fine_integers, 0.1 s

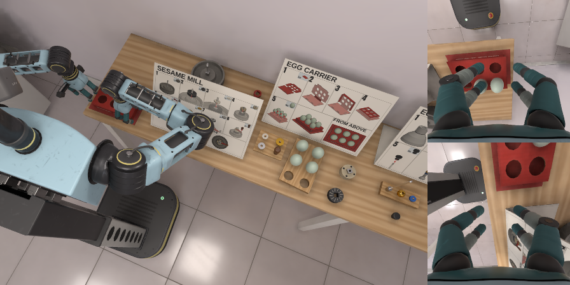R 336 -38 143, 0 0 -100, 99 -14 0, 47, tips 18 -31 131, 19 32 131, -19 32 131, -19 -32 131. L 357 168 146, 0 0 -100, 14 99 0, 46, tips 19 31 131, 19 -32 132, -19 -31 131, -19 31 131. Base. Camera -36 -499 1235, 31 10 -95, 32 -95 0
33643,-3831,14334,-23685,-20638,-79,4668,1843,-3132,13100,1857,3156,13111,-1857,3188,13117,-1857,-3187,13095,35692,16811,14621,-2210,-31333,-15,4632,1884,3096,13126,1857,-3156,13152,-1857,-3128,13109,-1857,3116,13089,0,0,0

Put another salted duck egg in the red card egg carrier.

33673,-3893,14324,-23675,-20631,-100,4666,1843,-3115,13098,1857,3213,13114,-1857,3161,13115,-1857,-3209,13096,35723,16748,14621,-2207,-31334,-38,4616,1884,3089,13128,1857,-3146,13157,-1857,-3092,13105,-1857,3093,13089,-284,-4390,14
